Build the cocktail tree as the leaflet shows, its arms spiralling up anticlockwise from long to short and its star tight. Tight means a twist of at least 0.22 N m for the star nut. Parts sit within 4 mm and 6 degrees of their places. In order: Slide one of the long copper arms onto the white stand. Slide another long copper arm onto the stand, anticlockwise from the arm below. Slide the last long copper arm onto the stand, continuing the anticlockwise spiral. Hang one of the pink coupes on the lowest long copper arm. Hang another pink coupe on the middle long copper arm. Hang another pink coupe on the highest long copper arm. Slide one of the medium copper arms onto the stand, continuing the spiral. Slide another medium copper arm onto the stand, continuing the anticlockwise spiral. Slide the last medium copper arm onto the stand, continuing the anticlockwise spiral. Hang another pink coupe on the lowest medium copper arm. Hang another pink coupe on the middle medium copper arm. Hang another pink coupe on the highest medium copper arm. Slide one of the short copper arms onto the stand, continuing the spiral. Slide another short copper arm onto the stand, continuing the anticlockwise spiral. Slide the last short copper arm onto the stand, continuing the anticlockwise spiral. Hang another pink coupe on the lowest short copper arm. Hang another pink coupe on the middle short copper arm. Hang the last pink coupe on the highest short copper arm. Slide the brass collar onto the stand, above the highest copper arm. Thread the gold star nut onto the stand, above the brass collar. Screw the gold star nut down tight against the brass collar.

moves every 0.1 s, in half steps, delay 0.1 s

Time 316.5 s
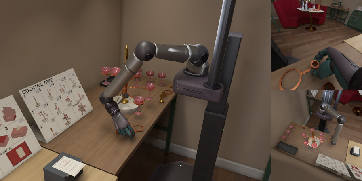C524 R507689524547587517534500406029t515523625i524565625m506570625r490540566l478539560e519574529

Rt501512498i499490498m500494499r500500499l500500499
Rt502523493i498484496m499488496r500500497l501500497
Rt503532489i497481494m499485495
Ri497481493m499490496r500500497
Rt504532489i496480493m500489496r500500497l501500498
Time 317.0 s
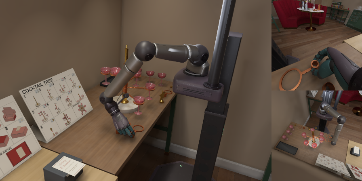C524 R507689524547587517534500406024t515525624i524563626m506565624r490540563l479539557e519574529

Ri496480492l500500498
Rm500488495r500500497l500500498
Rr500500497l500500498
hold
Rt505531488i496479492r500501498l500501498
